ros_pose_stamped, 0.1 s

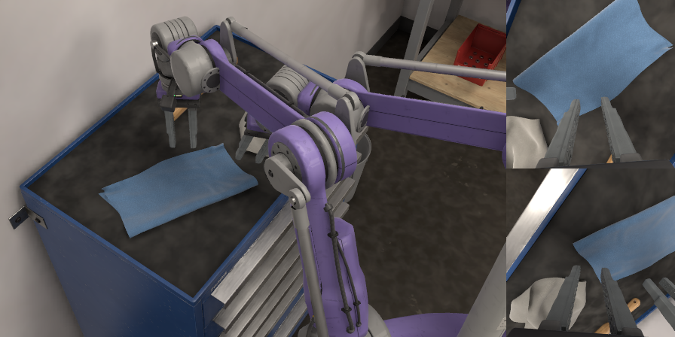R 412 254 1036, 22 23 -95, 15 95 27, 31. L 470 383 1039, -15 2 -99, 22 98 -2, 31. Camera -391 416 1974, 63 -13 -77, -18 -98 2
right_pose: {position: {x: 0.4120, y: 0.2537, z: 1.0362}, orientation: {x: 0.087, y: 0.983, z: 0.127, w: 0.102}}
right_gripper: {position: 0.0310}
left_pose: {position: {x: 0.4696, y: 0.3834, z: 1.0395}, orientation: {x: -0.110, y: -0.991, z: 0.000, w: 0.075}}
left_gripper: {position: 0.0314}

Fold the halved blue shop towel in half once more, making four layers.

right_pose: {position: {x: 0.3994, y: 0.2474, z: 1.0337}, orientation: {x: 0.013, y: 0.982, z: 0.126, w: 0.142}}
right_gripper: {position: 0.0350}
left_pose: {position: {x: 0.4772, y: 0.3588, z: 1.0380}, orientation: {x: -0.039, y: -0.997, z: -0.017, w: 0.061}}
